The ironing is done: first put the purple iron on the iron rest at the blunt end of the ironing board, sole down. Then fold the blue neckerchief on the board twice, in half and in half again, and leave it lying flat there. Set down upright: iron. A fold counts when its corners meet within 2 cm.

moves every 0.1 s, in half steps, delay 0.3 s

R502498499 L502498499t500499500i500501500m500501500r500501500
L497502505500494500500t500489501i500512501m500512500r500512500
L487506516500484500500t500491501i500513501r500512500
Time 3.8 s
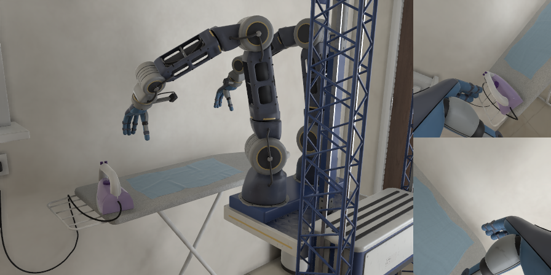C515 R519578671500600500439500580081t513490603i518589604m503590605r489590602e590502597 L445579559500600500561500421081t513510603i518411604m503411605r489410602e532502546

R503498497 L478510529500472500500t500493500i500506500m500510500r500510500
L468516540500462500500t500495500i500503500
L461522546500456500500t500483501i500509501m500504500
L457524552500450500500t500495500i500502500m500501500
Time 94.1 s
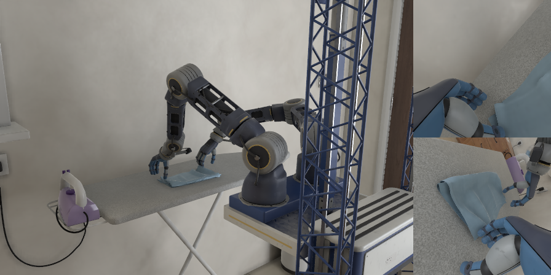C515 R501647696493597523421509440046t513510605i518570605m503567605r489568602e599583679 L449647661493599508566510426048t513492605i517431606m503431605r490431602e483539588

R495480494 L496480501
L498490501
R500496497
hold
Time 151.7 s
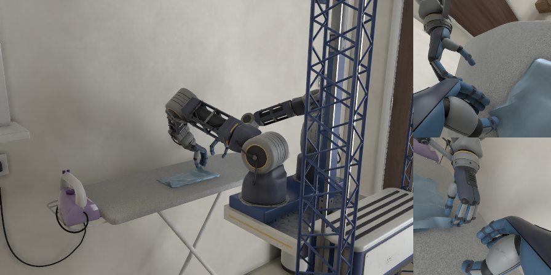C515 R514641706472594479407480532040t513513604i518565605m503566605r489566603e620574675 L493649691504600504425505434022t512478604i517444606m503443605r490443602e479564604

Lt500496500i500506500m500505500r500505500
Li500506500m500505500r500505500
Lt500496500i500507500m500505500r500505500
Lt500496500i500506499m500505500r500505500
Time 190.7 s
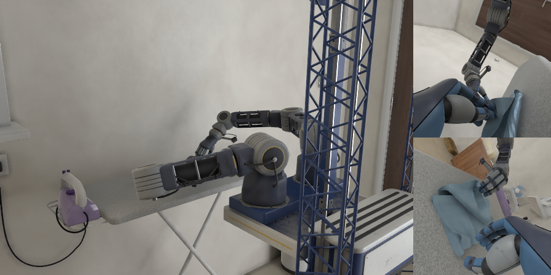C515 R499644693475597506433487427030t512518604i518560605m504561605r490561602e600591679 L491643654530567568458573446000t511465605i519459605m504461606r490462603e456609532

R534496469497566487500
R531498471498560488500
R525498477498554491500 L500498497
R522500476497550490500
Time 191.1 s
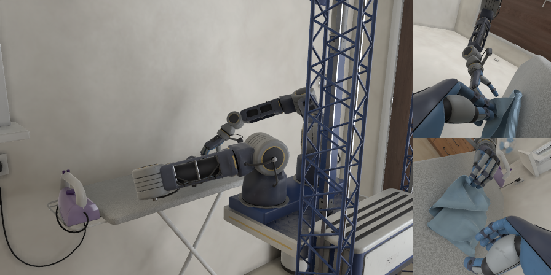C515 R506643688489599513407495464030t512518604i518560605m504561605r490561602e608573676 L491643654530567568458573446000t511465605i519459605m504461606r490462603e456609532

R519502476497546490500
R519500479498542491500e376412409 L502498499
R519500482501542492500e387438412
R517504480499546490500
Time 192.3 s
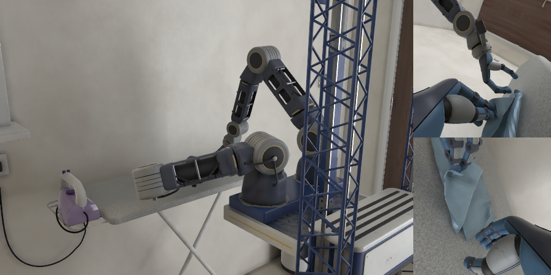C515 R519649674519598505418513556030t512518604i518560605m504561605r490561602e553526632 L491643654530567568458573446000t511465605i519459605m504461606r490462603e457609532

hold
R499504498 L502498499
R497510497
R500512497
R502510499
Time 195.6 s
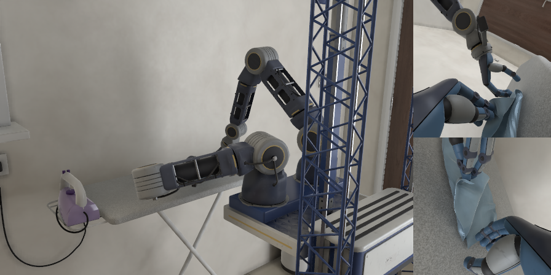C515 R516649672518598507414512549030t512518604i518560605m504561605r490561602e553526632 L491643654530567568458573446000t511465605i519459605m504461606r490462603e457608532

R490492519501464507500
R490494519501464507500m500501500r500501500
R490496519500464506500
R490496519501464504500t500499500i500501500
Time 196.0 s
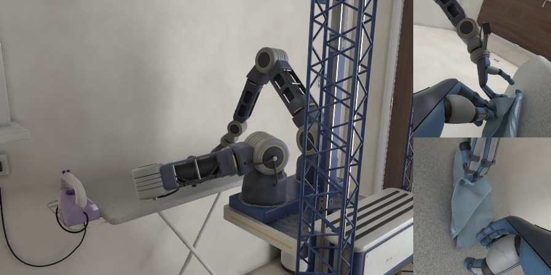C515 R513648676513598513403510524032t512517604i518561605m504562605r490562602e566528644 L491643654530567568458573446000t511465605i519459605m504461606r490462603e457608532

R490494519502464506500
R490494519501464507500r500501500e591592567
R488496520501464507500e577600558
R487496519502462506500i500501500m500501500
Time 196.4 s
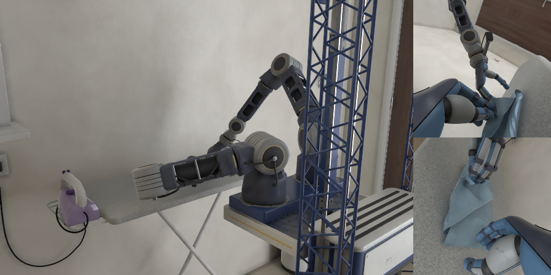C515 R510647681504599516400505493034t512516604i517562605m504563605r490563603e590542664 L491643654530567568458573446000t511465605i519459605m504461606r490462603e457608532

R490496519501464504500
R490498519500464506500
R489498517501464507500
R489500517502464506500
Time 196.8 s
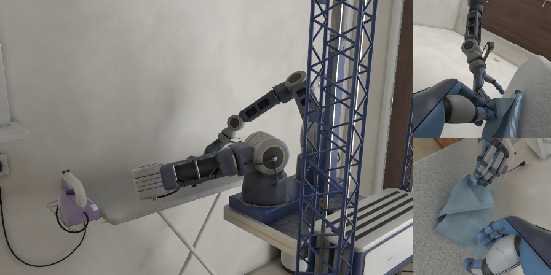C515 R507646685496598518405502469034t512516604i518563605m504563605r490564603e601558673 L491643654530567568458573446000t511465605i519459605m504461606r490462603e457608532

R487500519501462504500
R487500519501462504500
R487500519502464506500
R489500517504466505500
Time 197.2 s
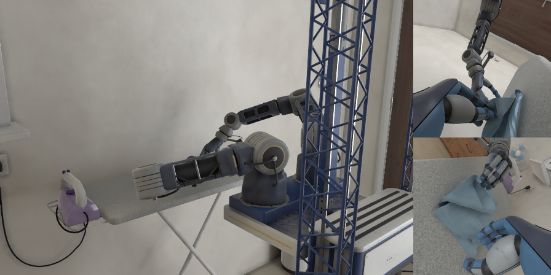C515 R504646690486598515419498441035t512516604i518563605m504564605r490564603e603579678 L491643654530567568458573446000t511465605i519459605m504461606r490462603e457608532

R490502516503468503500
R490502516501470504500
R490504513501472504500
R491504511503474503500
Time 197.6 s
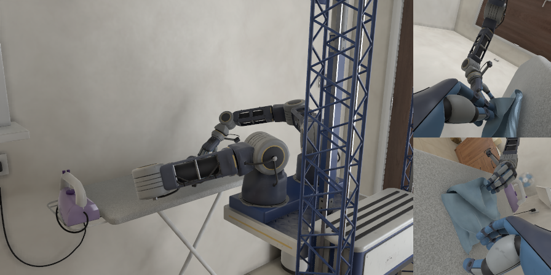C515 R501646694480597512436497423035t512516604i518563605m504564605r490564603e598586679 L491643654530567568458573446000t511465605i518459605m504461606r490462603e457608532

R492504509503478503500
R492504506501482502500
R495506504501488502500
R496504501500492500500
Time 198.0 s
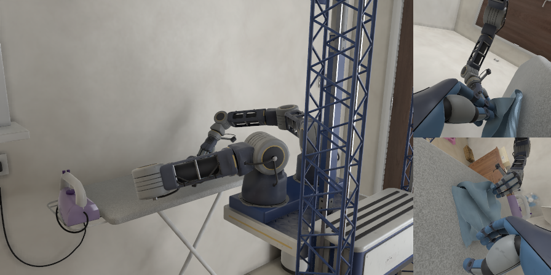C515 R499647698475596508455496411035t512516604i518563605m504564605r490564603e590591679 L491643654530567568458573446000t511465605i518459605m504461606r490462603e457608532

R498504501
R499504498
hold
hold
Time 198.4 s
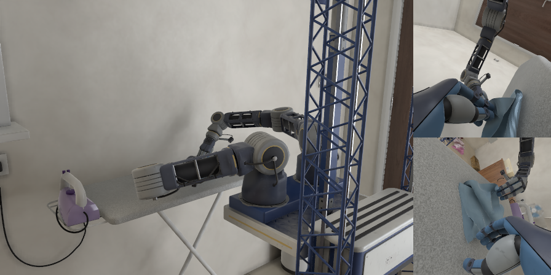C515 R497649699473596506464496407035t512516604i518563605m504564605r490564603e584593678 L491643654530567568458573446000t511465605i518459605m504461606r490462603e457608532

hold
R500498494i500499500m500499500r500499500
R499500490499502498500i500500501r500498500
R500502487497504497500t501505500i500498500m500498500
R498502486499504496500t500503500i500496500m500497500r500497500
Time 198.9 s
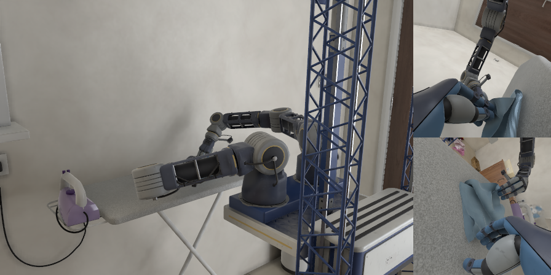C515 R497650699473596506465496407035t512516604i518563605m504564605r490564603e583594678 L491643654530567568458573446000t511465605i518459605m504461606r490462603e457608532

R498506486499502496500t501503500i500497500m500498500
R498508488497502497500t500499500i500499500
R501508492t500504499i500498499m500498499
R502506496t500500501i500499500m500499500
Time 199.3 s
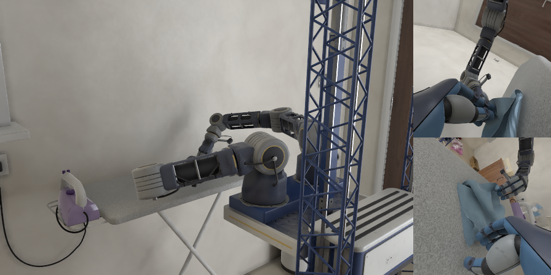C515 R497651696476597505462496407029t513519604i518561605m504561605r490561602e583593678 L491643654530567568458573446000t511465605i518459605m504461606r490462603e457608532

R502506499t500499500e497510500
R500504497e497510500
R500502497e497506500
R502502499e496506501
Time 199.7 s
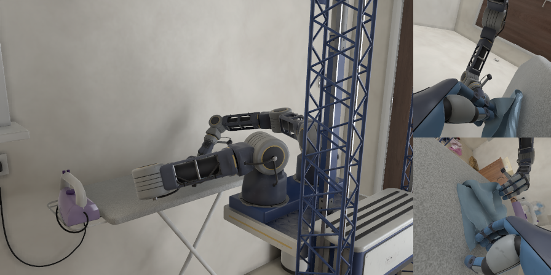C515 R496653695477597504462495408027t513520604i517559605m504560605r490560602e583595678 L491643654530567568458573446000t511465605i518459605m504461606r490462603e457608532

Ri500501500
hold
hold
Rt500500501
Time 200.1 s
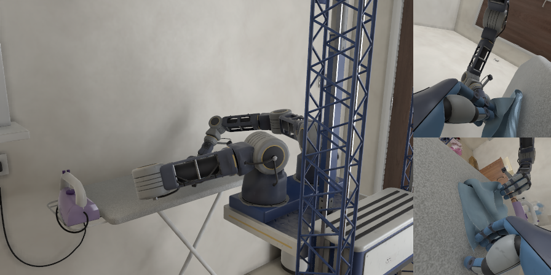C515 R496653695477597504462495408028t513519604i517559605m504560605r490560602e583596678 L491643654530567568458573446000t511465605i518459605m504461606r490462603e457609532

Ri500501500
R502502499
Rt500501500m500499500r500496500
R500504497t500506499i500497500m500498500r500494500
R500502494t501509498i500495499m500497499
R499502493499500498500t501511497i500494499m500497499r500497500
R500502494t501506498r500498500
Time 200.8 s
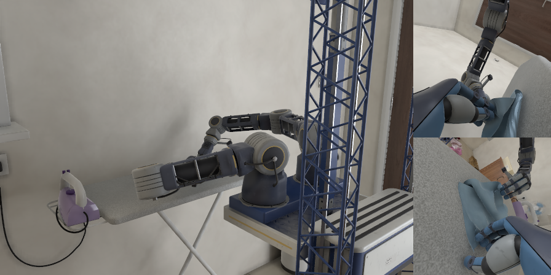C515 R496653695477597505461495408027t513520605i517559605m504559605r490558603e583596678 L491643654530567568458573446000t511465605i518459605m504461606r490462603e456609532

R500500494t500505499i500495500m500498500
Rm500498500r500498500
R500500497t500504500m500498500
R499500496t500504500i500496499m500497500r500497500
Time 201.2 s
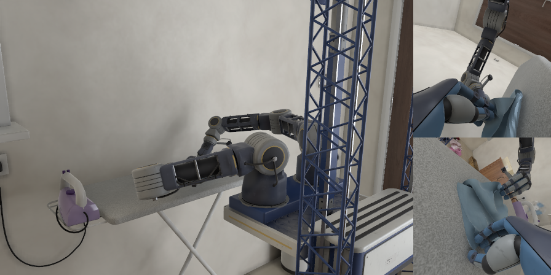C515 R496654694477597504461495408014t513529602i517555604m504556605r490554603e583596678 L491643654530567568458573446000t511465605i518459605m504461606r490462603e456609532

R500500494i500496499m500497500
R500500494t500503499i500496499m500497499r500497500
Rt500503499i500496499m500497499r500497500
R499500496
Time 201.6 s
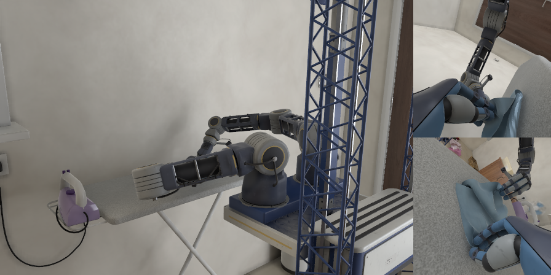C515 R496654693478597504461495408007t513533602i517551604m504554605r490551603e583595678 L491643654530567568458573446000t511465605i518459605m504461606r490462603e456609532

R500500494
R500498494m500499500
Rr500499500
Rt500502499
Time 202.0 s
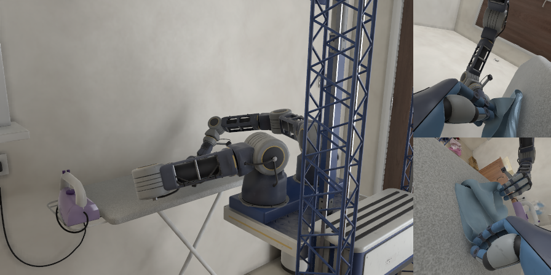C515 R495654692478597504461495408000t513536602i517547603m504550604r490548603e583595678 L491643654530567568458573446000t511465605i518459605m504461606r490462603e457609532

R500500497
Rm500499500
hold
Ri500499500
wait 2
R503500500487500506500i500499500
R503502503473500512500
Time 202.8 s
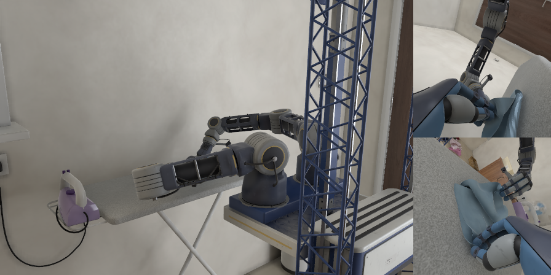C515 R495654692478597504461495408000t513536601i517547603m504548604r490547603e583595678 L491643654530567568458573446000t511465605i518459605m504461606r490462603e456609532

R504502505469500513500t501503500r500499500
R504502502472500513500
R503502500482500510500i500498499
R502502499496500501500t501503499i500497499m500499500r500499500
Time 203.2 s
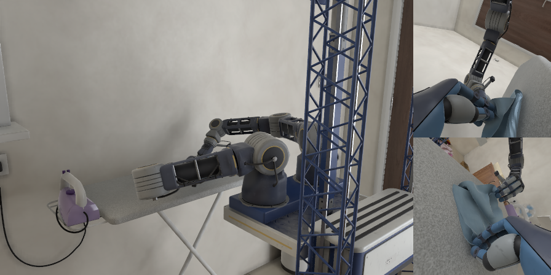C515 R495654692471595489462478410000t513536602i517547604m504548604r490546603e582601677 L491643654530567568458573446000t511465605i518459605m504461606r490462603e456609532

R499500496513500494500
R498498494525500489500
R499496493531500487500
R499496493531500487500
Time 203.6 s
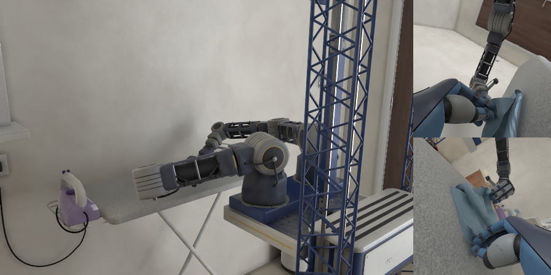C515 R495654692469594485463474411000t513538601i517547604m504548604r490545603e581603677 L491643654530567568458573446000t511465605i518459605m504461606r490462603e456609532

R502496499519500492500
R503498503t500501500i500498500
R502498506t500498501i500499500m500501501r500502500
R504498505t500491502i500504501m500505501r500507500
